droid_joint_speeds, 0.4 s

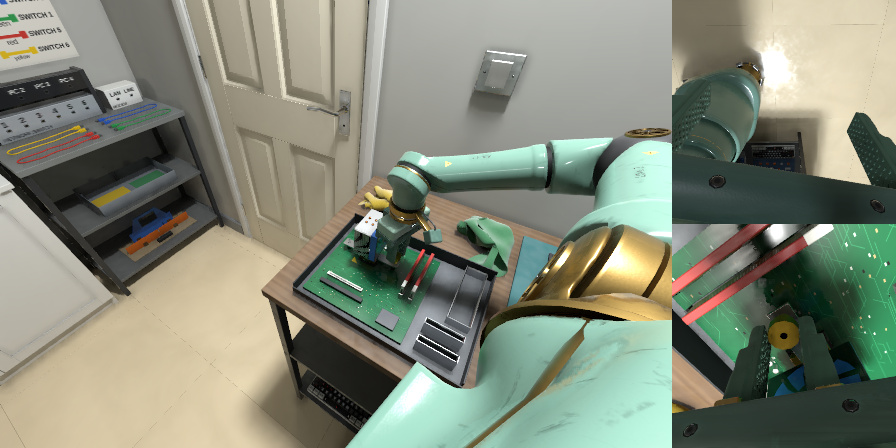R joints 9 86 -24 114 -128 86 -173, 345 -454 71, 0 0 -100, 9 100 0, 24. L joints 53 127 -63 127 127 -80 -63, 222 520 218, 1 0 -100, 100 0 1, 110. Torso joints 345. Base. Head -43 43. Camera 124 -57 566, 53 -50 -68, -68 -73 0

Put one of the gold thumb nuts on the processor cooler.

[0.01, -0.03, -0.01, -0.02, -0.03, 0.02, -0.01, 1.00, 0.00, 0.00, 0.00, 0.00, 0.00, 0.00, 0.00, 0.00, 0.000, 0.000, 0.000, 0.000, 0.00, 0.00]
